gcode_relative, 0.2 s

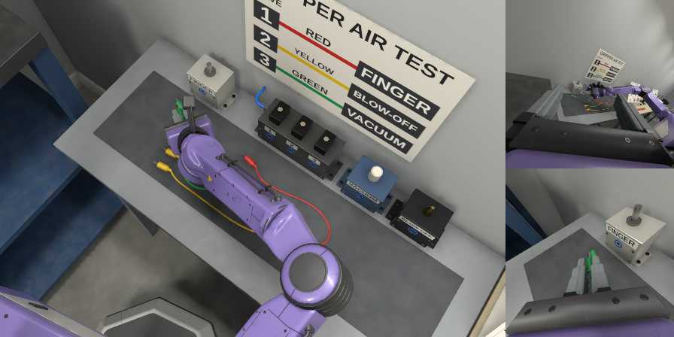R 605 74 73, 57 61 -56, 73 -69 0, 13. L 322 459 366, 72 -69 -7, -64 -71 30, 94. Camera 206 -293 1010, 34 16 -93, 42 -91 0

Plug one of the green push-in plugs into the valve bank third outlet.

T1 G91 G1 X-8.3 Y-40.1 Z1.3 A0.0 B0.1 C-8.1 S0.0
